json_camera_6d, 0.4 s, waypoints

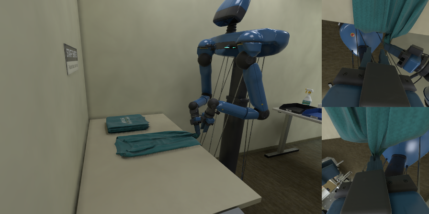R 297 209 1321, 14 97 -20, -31 24 92, 4. L 315 163 1217, -14 82 55, -31 -56 77, 26. Base. Camera 571, 3 -96 -27
{"right": {"position": [0.297, 0.209, 1.321], "rotation": [-0.940, 0.062, -0.336, -0.313, 0.236, 0.920], "gripper": 0.004}, "left": {"position": [0.315, 0.163, 1.217], "rotation": [-0.940, 0.067, -0.335, -0.313, -0.562, 0.765], "gripper": 0.026}, "base": [0.000, 0.000, 0.000]}

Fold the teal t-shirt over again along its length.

{"right": {"position": [0.299, 0.223, 1.307], "rotation": [-0.940, 0.063, -0.335, -0.313, 0.235, 0.920], "gripper": 0.008}, "left": {"position": [0.307, 0.164, 1.197], "rotation": [-0.940, 0.071, -0.334, -0.320, -0.527, 0.788], "gripper": 0.026}, "base": [0.000, 0.000, 0.000]}
